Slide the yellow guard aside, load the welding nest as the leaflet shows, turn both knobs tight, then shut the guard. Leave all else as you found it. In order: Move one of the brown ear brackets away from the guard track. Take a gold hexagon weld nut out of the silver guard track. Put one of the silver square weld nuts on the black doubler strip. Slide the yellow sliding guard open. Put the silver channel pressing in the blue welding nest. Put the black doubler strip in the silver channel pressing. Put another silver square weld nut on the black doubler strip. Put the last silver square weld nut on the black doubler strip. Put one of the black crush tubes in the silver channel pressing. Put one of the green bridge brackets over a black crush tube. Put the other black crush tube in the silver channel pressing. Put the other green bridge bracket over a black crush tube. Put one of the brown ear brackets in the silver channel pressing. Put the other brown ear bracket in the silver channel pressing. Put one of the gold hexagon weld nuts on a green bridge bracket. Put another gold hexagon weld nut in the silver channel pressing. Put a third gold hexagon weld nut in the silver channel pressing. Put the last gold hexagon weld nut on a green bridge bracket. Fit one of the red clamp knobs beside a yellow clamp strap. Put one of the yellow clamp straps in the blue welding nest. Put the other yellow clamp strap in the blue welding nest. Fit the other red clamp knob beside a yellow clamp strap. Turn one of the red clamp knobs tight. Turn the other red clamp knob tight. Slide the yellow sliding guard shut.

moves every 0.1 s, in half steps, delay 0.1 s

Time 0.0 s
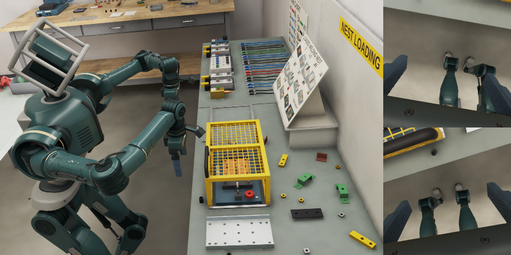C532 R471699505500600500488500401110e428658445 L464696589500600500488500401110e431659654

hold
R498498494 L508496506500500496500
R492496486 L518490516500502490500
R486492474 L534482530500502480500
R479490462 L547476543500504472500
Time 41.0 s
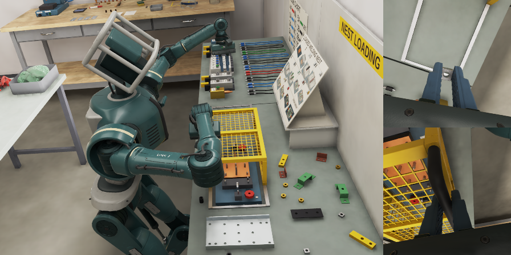C532 R494708545503590544400500506014e494658445 L522687668501598479400499492016e454663668

R509500576512502500500
R509500576512502500500
R509502576514502498500e517510554
R509500574514502498500
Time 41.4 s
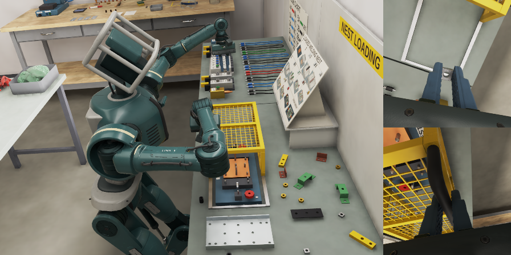C532 R495708560503587550400500505014e499660456 L522687668501598479400499492016e454663668

R509500574512502498500
R509500574512502500500
R509500574512502500500
R511500572512502500500
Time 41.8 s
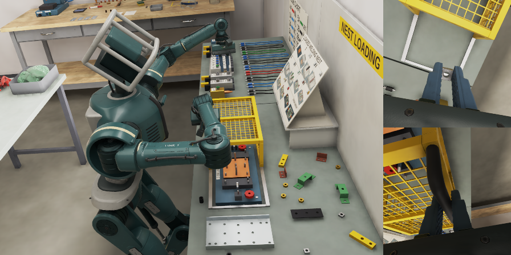C532 R496707575503583556400500506014e501662468 L522687668501598479400499492016e453662668

R511500572512502500500
R511500572514502498500
R511498572514502498500
R511498570514502498500
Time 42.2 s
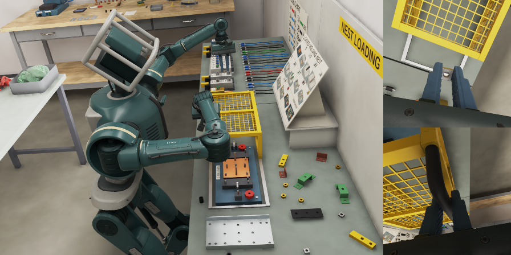C532 R497707589504578562400500506014e502664479 L522687668501598479400499492016e453662668

R511498572514502498500
R511498572514502498500
R513500570514502500500e493512546
R511500558512502500500
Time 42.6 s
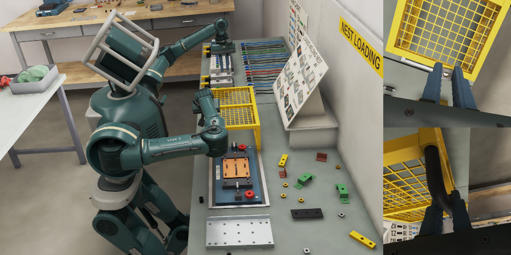C532 R497707603504574568400500506014e501667490 L522687668501598479400499492016e453662668

R511500544510502498500
R510500524
hold
hold
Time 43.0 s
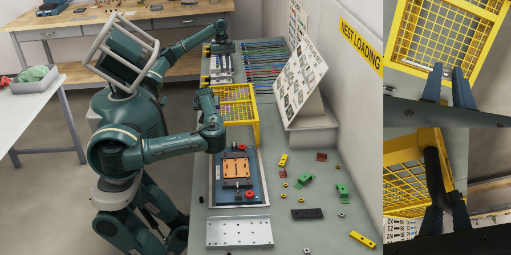C532 R498707610504570571400500505013e500669496 L522687668501598479400500492016e454663668

hold
R510500510
R510500518504502500500
R510500522
R510500520504502500500
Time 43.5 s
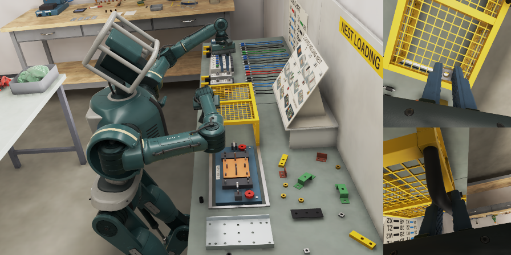C532 R498707613504570572400500506014e499669498 L522687668501598479400499492016e454663668

R510500514
R508500506504502498500
hold
hold
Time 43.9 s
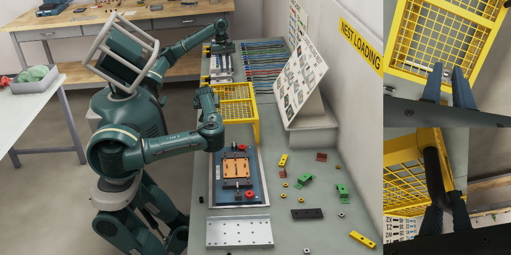C532 R498707614504569572400500506014e499669500 L522687667501598479400499492016e454663668

R508500504502502500526
hold
hold
hold
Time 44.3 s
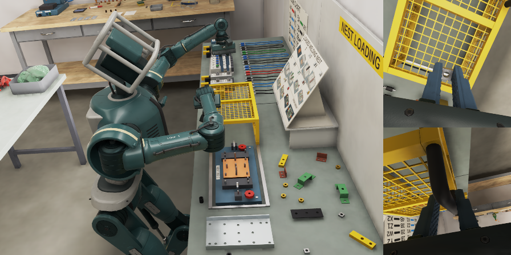C532 R499707615505568573400500506029e499669500 L523687668501598479400499492016e454663668

hold
hold
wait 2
R500484490500500500510
R500466478500500500530
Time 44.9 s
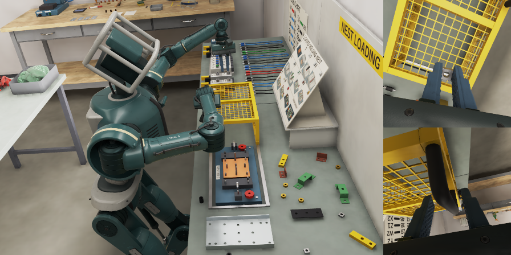C532 R499707615505568573400500506040e499670500 L522687668501598479400499492016e454663668

R501454454494498500500
R501456434488498502540
R508468414478498502533
R512484404472496501540
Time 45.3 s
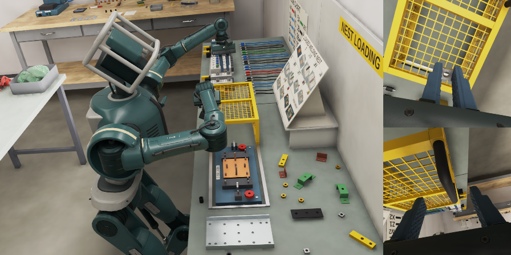C532 R499700608504570571400500506064e501664492 L522687668501598479400499492016e454663668

R518494400470496501533
R522502402470496501500
R528518408472494501500
R532534415474494502500
